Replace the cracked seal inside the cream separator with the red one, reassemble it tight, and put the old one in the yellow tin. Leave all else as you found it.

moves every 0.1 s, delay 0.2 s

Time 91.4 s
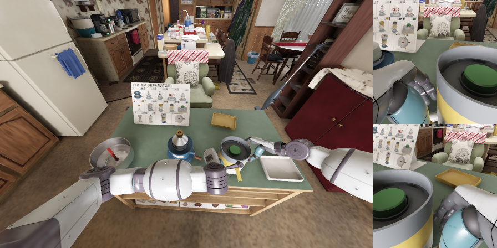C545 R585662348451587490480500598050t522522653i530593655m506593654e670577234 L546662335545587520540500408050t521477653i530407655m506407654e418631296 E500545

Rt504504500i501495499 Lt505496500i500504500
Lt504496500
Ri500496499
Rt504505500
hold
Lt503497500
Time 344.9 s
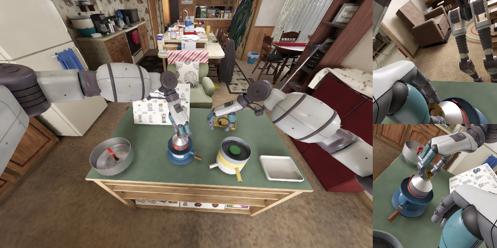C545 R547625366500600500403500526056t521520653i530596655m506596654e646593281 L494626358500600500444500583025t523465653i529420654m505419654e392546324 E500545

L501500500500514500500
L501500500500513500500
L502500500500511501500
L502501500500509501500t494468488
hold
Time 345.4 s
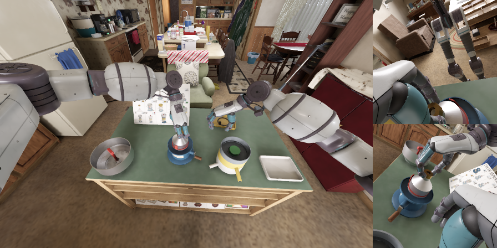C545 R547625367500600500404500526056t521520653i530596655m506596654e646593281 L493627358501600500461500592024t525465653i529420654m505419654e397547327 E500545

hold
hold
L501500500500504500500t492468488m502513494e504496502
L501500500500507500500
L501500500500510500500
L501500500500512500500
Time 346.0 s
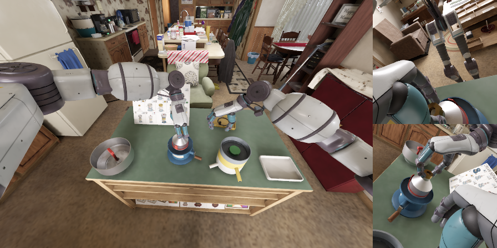C545 R547625367500600500404500526056t521520653i530596655m506596654e646593281 L493626358500600500467500594024t525465653i529420654m505420654e399546328 E500545

L501500500500514500500t491468487i501519493
L501500500500514500500
L501500500500514500500e513497506
L502500500500514500500t489469488i499518494e514496506
L502500499500513501500
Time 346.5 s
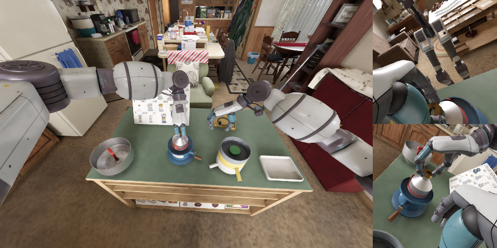C545 R547625367500600500404500526056t521520653i530596655m506596654e646593281 L493627358501600500485500599024t526464653i531421654m505419654e403546329 E500545

L501500499500510501500
hold
hold
L501500499500503500500t487469488
hold
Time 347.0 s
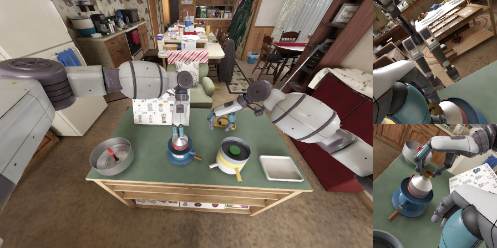C545 R547625367500600500404500526056t521520653i530596655m506596654e646593281 L493627358500600500498500600024t526464653i530421654m505419654e406546331 E500545

hold
L502500499500505500500
L502500499500508500500t486469488
L502500500500511500500
L502500500500513500500
L503500500500515500500t485469487e513496505
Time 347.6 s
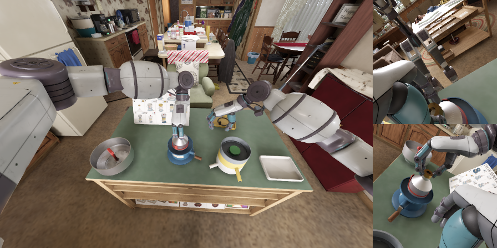C545 R547625367500600500404500526056t521520653i530596655m506596654e646593281 L493626358500600500504500600024t526464653i530421654m505419654e408546331 E500545

L502500500500515500500
L502500500500515500500
L501501500500515501500
L501501500500513501500
L500501499500510500500
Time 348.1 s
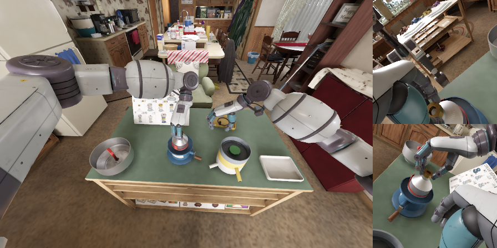C545 R547625366500600500404500526056t521520653i530596655m506596654e646593281 L493626359500600500525500597026t522465653i531418654m505420654e412545333 E500545

L500501499500507500500
hold
Lt501470490i498521493
Lt502470490m502511495
hold
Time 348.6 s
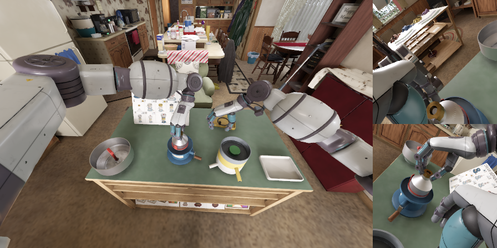C545 R547625366500600500404500526056t521520653i530596655m506596654e646593281 L494626358500600499533501594025t513465652i530418654m506421653e414545333 E500545

Lt501484496i500511497m501506498
Lt500499500i501500500m499500500
Lt499500500i501499500
Li500499500m500499500
Lt499500499m500499500
Li500499500m500499500
Lt500504500i500495500m500495500
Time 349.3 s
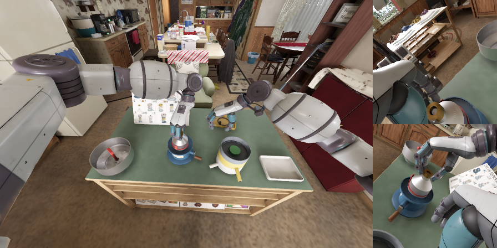C545 R547625366500600500404500526056t521520653i530596655m506596654e646593281 L493626358500600500534500594030t512468652i531416654m505418654e414545333 E500545

Lt505509500i499492500m500490500
Lt509514501i499489500m501486500
Lt508510501i499491500
Lt504505501i500495500m500495501
hold
Lt501499500
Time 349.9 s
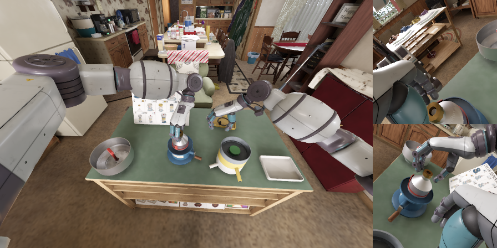C545 R547625366500600500404500526056t521520653i530596655m506596654e646593281 L493626358500600500534500594056t520481653i530404655m506404654e414545333 E500545

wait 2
Li499500500
hold
Rt500502500i500498500m500499500 L500499500t500498500i500502500m500502500
R501500500500501500500t500503500i500497500 L500497500t500497500i500502500
R503499501500502500500t501513498i500491498m500496499 L499494500t501486499i500509499m500505499
R507498502500504500500t500502500i500498500m500498500 L499489499500499500500t500498500i500502500m500501500e497491499
R509498502500505500500t500509499i500494499m500497500 L500484498500498500500t501492499i500506499m500504499e496488498
R511497502500507500500t499495501i500503501m500500501 L500480498500496500500t500506501i500497501m500499501e495488498
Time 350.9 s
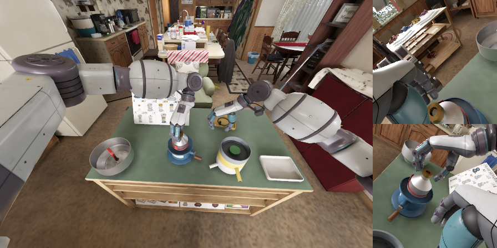C545 R548624367500600500404500528045t522527652i530590654m506594654e646592280 L493625358500600500534500594044t522473653i530409654m505407654e413543333 E500545

R512496503500508500500 L499480498500494500500m500499500e493491497
R512497503500508500500 L499485498500490500500e491494497
R511496503500507500500 L500490499500486500500i500499500e489497496
R512497502500508500500 L500495499499482500500e488500496
R514495504500508500500 L500496500500481500500e486500495
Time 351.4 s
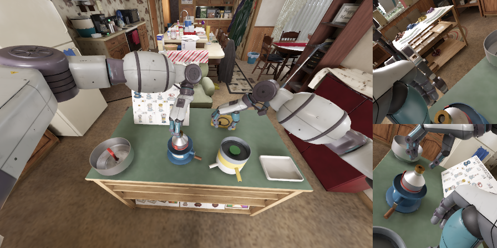C545 R553623368500600500408500540049t521524653i530592655m506593655e650590276 L493616357500600500523500597049t522477654i530407655m505407654e409539332 E500545

R513495504500508500500 L500496500500480500500e485501494
R512495503500508500500 L500496500500480499500e484501493
R513495503501508500500 L500496500500480499500e483500492
R514496503500508500500 L499498499500480499500e482500492
R514497503500507500500 L500498499499480499500e482500492
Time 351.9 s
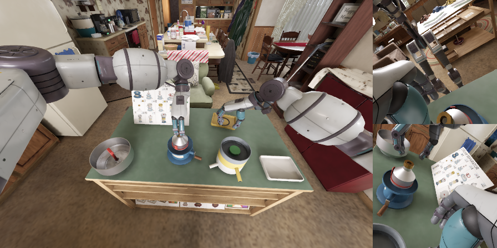C545 R559621369500600500414500551049t521523653i530592655m506593655e653588273 L493614357499600500493500600050t522477654i530407655m505407654e404539330 E500545

R513497503500508500500 L500497501500479499500
R513497503500508500500 L500497501500479500500
R512497502500508501500 L500497500500480500500
R513497500499507501500 L500497500500480499500e482497490
R513499498498507502500 L500497500500480499500e481496489
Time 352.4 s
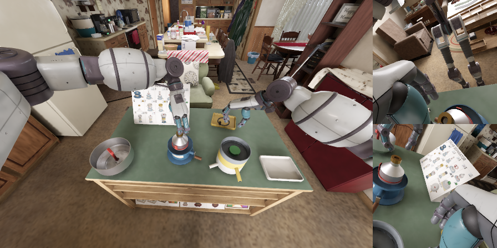C545 R566619371499600500422500563049t521523653i530592655m506593655e656585268 L493613357499600500455500589050t522477654i530407655m505407654e394539325 E500545

R512499497498507503500 L500496499500480499500e481496489
R511501496498507503500 L500497499500480499500e481497489
R511501496498507503500 L501497500500480499500e482496488
R511500496498507503500 L500497501500480499500e483495488
R512500496498507503500 L500497500500480499500
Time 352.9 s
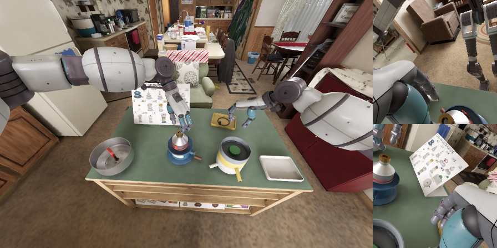C545 R572618370495600497431499572049t521523653i530592655m506593655e660583263 L494611357500600500427500569050t522477654i530407655m505407654e385536319 E500545

R512503495497507503500 L500499498500480500500
R512500496498507503500 L501497499501480500500
R512498497498507503500 L500496500501480499500e485490487
R512500496498506503500 L500498498500480499500e486489488
R512499496498507503500 L501497498500480499500e487487488
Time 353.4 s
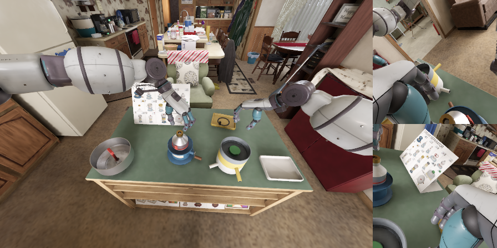C545 R578619368489599495441498580049t521523653i530593655m506593655e663580257 L494610357499600500408500539050t522477654i530407655m505407654e378533314 E500545

R512501496498507503500 L503500496499480499500e491489491
R512498497498507503500 L505496497499480499500
R512502496497507503500 L506499495498480499500
R512501497497507503500 L507499495498480498500
R512500498498507503500 L506499495498480498500e498480493
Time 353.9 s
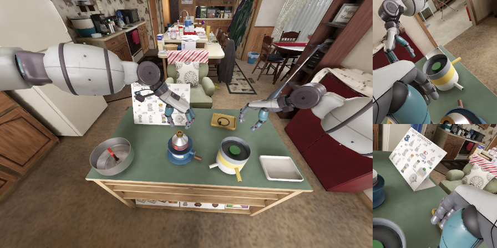C545 R584619366483598492451498587049t521523653i530593655m506593655e666576251 L495609356501600498400501505050t522477654i530407655m505407654e373526310 E500545

R513501497498507503500 L506499494498480498500e501475494
R511502495498506503500 L507498493498480498500e505469495
R510506493498506504500 L508501491498480499500e507472497
R508506492498506505500 L508498493499480499500e505479497
R507511490498505505500 L507500492498480499500e503487498
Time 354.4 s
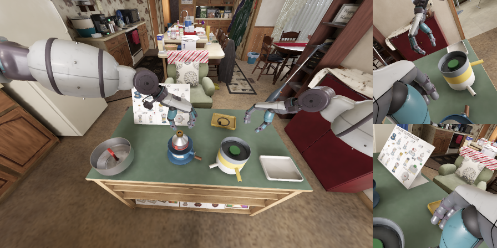C545 R589619364476597490461500592049t521523653i530593655m506593655e669572245 L499609352505600495405503470050t522477654i530407655m505407654e374514307 E500545

R505513490498504506500 L507500492498480498500
R505513490498504506500 L507499493498480498500
R505513489498505506500 L508499493498480499500
R503514488498505506500 L508500493497480499500
R503514488498504507500 L509500494498480499500
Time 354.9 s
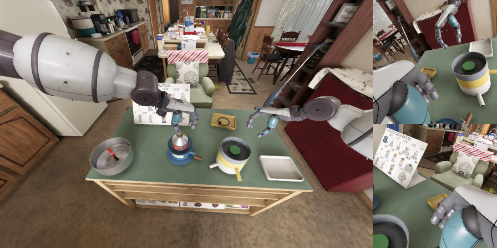C545 R592624359466594490469499595049t521523653i530593655m506593655e671567238 L503608349509599494421503439050t522477654i530407655m505407654e376511307 E500545

R503515488498504507500 L509499495498480498500
R504514489498504506500 L509499494498480498500e508510509
R502514489498504506500 L509500492498480499500
R502514490499504505500 L510502492498480499500
R501514493499503504500 L511504493498480498500
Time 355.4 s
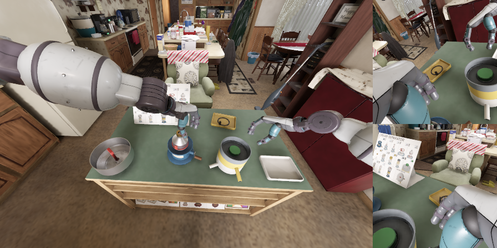C545 R593631353456589490476500597049t521523653i530593655m506593655e673562232 L507607345514599493446502416050t522477654i530407655m505407654e378516310 E500545

R500515496 L513510493499480496500
R498514498 L516516492500481494500e519523519
R497514499 L518520491500482492500e521528519
R498513500 L520522489500482492500e524532520
R498514500 L521524488500482492500e527537521
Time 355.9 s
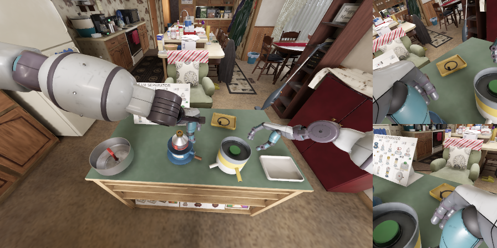C545 R592638350451587490480500598049t521523653i530593655m506593655e673562231 L514612342523597497478502402050t522477654i530407655m505407654e386526319 E500545

R498513500 L522524488501482492500e531539521
R498514499 L522525489501482492500e533541520
R498512500 L522523489501481491500e535541518
R498514499 L521523489500481491500e536542516
R497513499 L521523490500482492500e536542513
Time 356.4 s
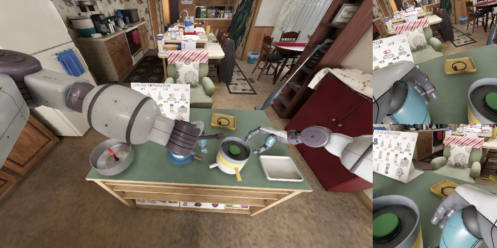C545 R591645350451587490479500598049t521523653i530593655m506593655e672567232 L525623337536593507510503401050t522477654i530407655m505407654e401546329 E500545

R498513499 L519525491501484493500e535542509
R498512500 L517527491501486494500e533540506
R498515499 L514531493500490496500e526536503
R497514499 L511532497500494498500e520530501
R498513499 L509532501e511530497
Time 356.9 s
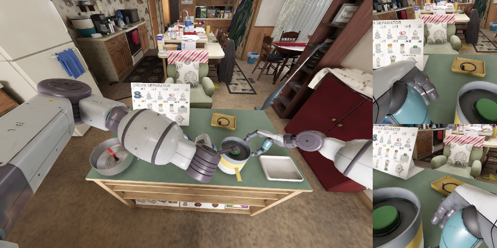C545 R590652350451587490479500598049t521523653i530593655m506593655e671571233 L535635332545587518537500407050t522477654i530407655m505407654e417566332 E500545

R498514498 L508533503e503540491
R498514499 L507534503e501538489
R497513499 L506534502e504529492
R497512499 L506531502501500499500e506521495
R498511499 L506529501e503526492
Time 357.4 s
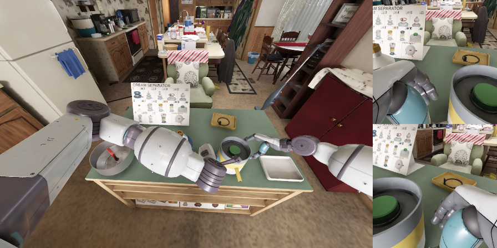C545 R589659349451587490480500598049t521523653i530593655m506593655e670575234 L539652333545587520541500409050t522477654i530407655m505407654e421582329 E500545

R499506500 L504520501e499525490
R499504500 L502512501e497521490
R499502500 L500505500
L500502500
hold
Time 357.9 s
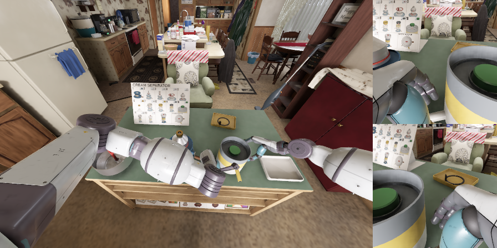C545 R588662349451587490479500598049t521523653i530593655m506593655e670577234 L542662334545587520541500409050t522477654i530407655m505407654e421592325 E500545

hold
hold
L501500500
R499500500
R497500499 L503500500
R495500498 L504500501
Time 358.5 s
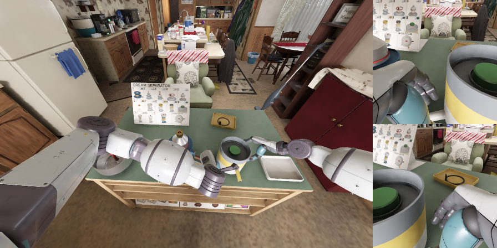C545 R588662349451587490480500598049t521523653i530593655m506593655e670577234 L542663334546587520541500409050t522477654i530407655m505407654e421592325 E500545

R495500498 L505499502
R495500498 L505499502
R495500498 L505499502
R494500498 L505500502
R494501498 L505500502
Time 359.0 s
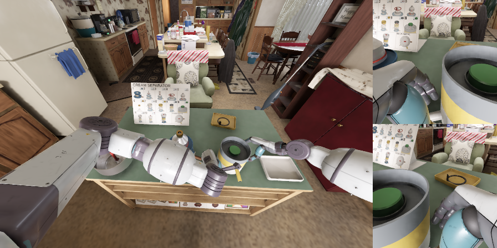C545 R586662348451587490480500598049t521523653i530593655m506593655e670577234 L544662335546587520540500409050t522477654i530407655m505407654e423593326 E500545

R495501498 L505501501
R496500498 L504500501
Lt501500500
R497500499500500501500t502499500i501500500
hold
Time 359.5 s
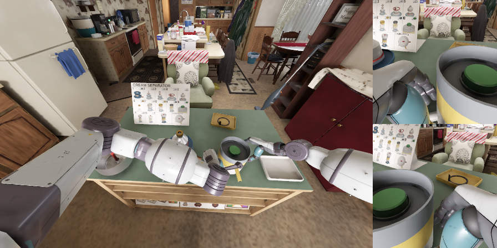C545 R584662348451587490480500598049t520524653i529593655m506593655e670577234 L546662335545587520541500409050t520477653i529407655m505407654e424593326 E500545

Rt503499500 Li501500500
Lt502500500
Rt504499501
Ri502500500 Lt503500500
L503499500i502500500
R497498499t504499500 L503498499
R497496499 L503495499t504500500e503496503
R497494499t504499500 L503493500e502494503
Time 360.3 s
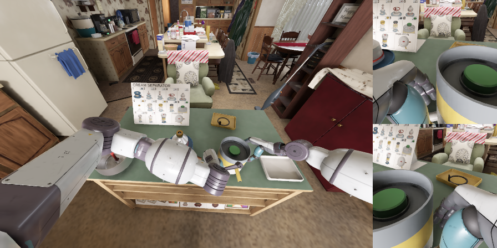C545 R584662348451587490480500598050t520523653i530593655m506593655e670577234 L545662335545587520541500409050t520477653i530406655m505407654e424593326 E500545

R497493499t505499500 L503492501t504500500e502494503
R497492499 L503492501i501501500
R496493499 L503492501i501502500
R496494499i501499500 L503492500
R496496499 L503494500t504500500
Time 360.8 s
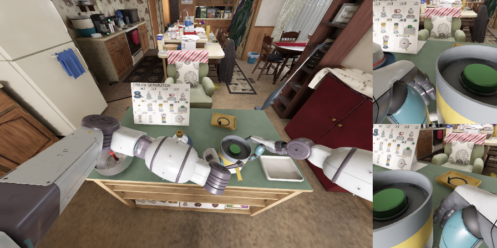C545 R584659348451587491480499598050t521523653i530593655m506593655e670575234 L545659335545587520541500409050t521477653i530406655m505407654e424591327 E500545

R496498498
L504498500
Rt505500501 Lt505500500i501502500
Ri501500500
hold
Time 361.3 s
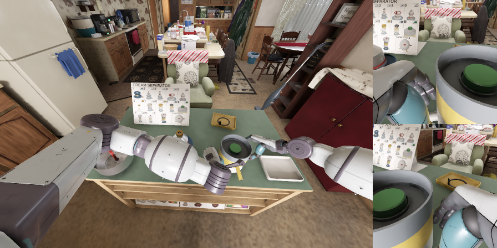C545 R584657348451587491480499598050t521522653i530593654m506593655e670575233 L545658335545587521541500409050t521477653i530406655m505407654e424590327 E500545

R496500499 Lt505500501
R496497499 L503496500i501503500
R496494499 L503492500
R496487499t506500500 L503485500e501492503
R497481499 L503480500t506499500e502488505
R497473499t506501500 L503473500e501485506
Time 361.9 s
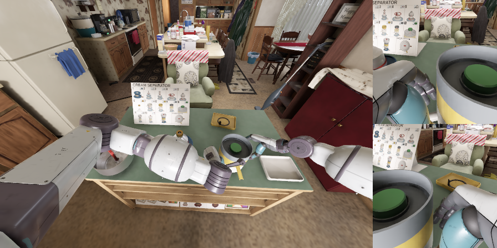C545 R584655348451587490480499598050t521522654i530593654m506593655e671573233 L545655335545587520541500409050t521477653i530407655m505407654e424589327 E500545

R496469498 L502469499e499485505
R495464499 L501465500e498483505
R493463498 L500464502e498481506
R494462498t506501500i500499501 L500463502e498480506
R493462498 L500462502e498480506
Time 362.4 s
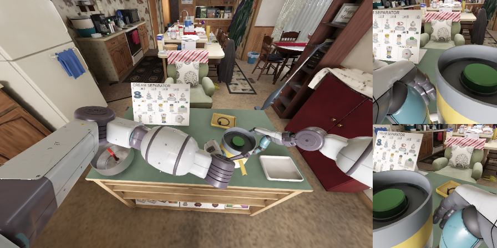C545 R584640348451587491480499598050t521523653i530593654m506593655e672565232 L545640335545587521541500409050t522477653i530407655m505407654e423581330 E500545

R492461499 L500462503e498480505
R488465499 L498465503e496481504
R483468501t506500500 L492467504e490481502
R478472502i501498499 L487469504e484481500
R473476503 L480473505e477482497
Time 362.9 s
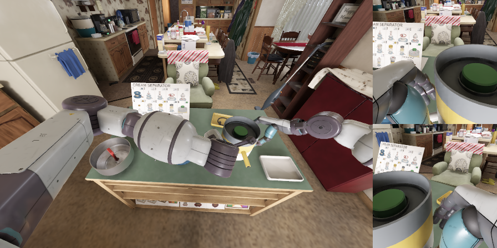C545 R580622348451587491480499598050t521523653i529594655m506593655e673559232 L542623336545587520541500409050t521477653i530407655m505407654e419572332 E500545

R470478505 L476475507e471482494
R467481507t507501500 L472478509e466483491
R466482509 L470479509e464484489
R464485509e488527530 L470483508i501503499e464486487
R463487509e487526532 L470486508i501503499e464488485
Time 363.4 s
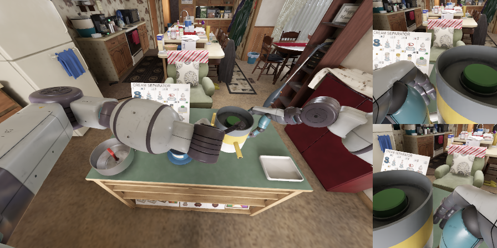C545 R568611352451587491480499598050t522522653i530593654m506593655e671569240 L529611339545587520541500409050t521478653i530407655m505407654e404563328 E500545

R461488508 L470489508t505498500e464490483
R459492506i501499500 L469492508e463492481
R459494506t507502501 L468494509e462493478
R459497506 L467497510e462494476
R460499506t507503501 L466499509i501504500e462495473
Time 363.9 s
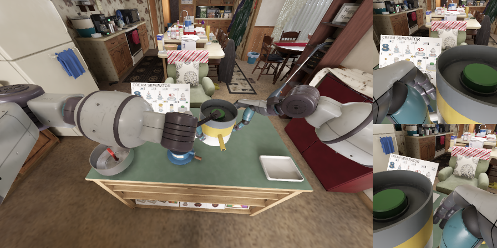C545 R551606356451587490480500598051t521522653i530593654m506593655e663581255 L512606343545587520541500409050t521477653i530406654m505407654e385558319 E500545

R460501506 L466500508e462496471
R460500506 L466499507i501505500e464495470
R460500506t507502500 L466499507e465495469
R459501505 L466499508e467495468
R460500506 L467498509e469494467
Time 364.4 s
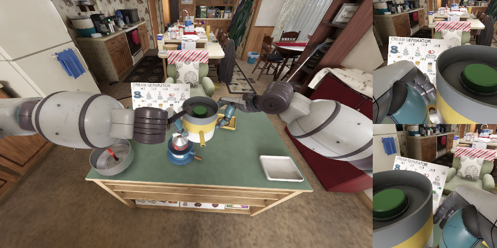C545 R533606360451587490480500598050t521523654i530593655m506593655e653591271 L494606347545587520541500409050t521477653i530406655m505407654e366555305 E500545

R461503505t507502499 L469501508
R463506504 L472506507
R470511503i501497500 L478511505
R477513503 L485513504
R485516502 L493515502
